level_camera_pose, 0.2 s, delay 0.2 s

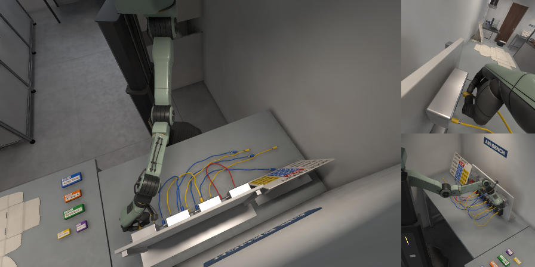R -276 919 45, 14 95 -29, -94 3 -34, 0, tips 21 44 128, 24 68 131, 8 54 76, -14 51 67. Base. Camera 1968, -1 87 48, 100 1 0
R431730261514595471406503466000t500500500i500500500m500500500r500500500 B500500500

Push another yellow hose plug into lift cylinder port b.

R432730260514594470406503466000t505520489i505479485
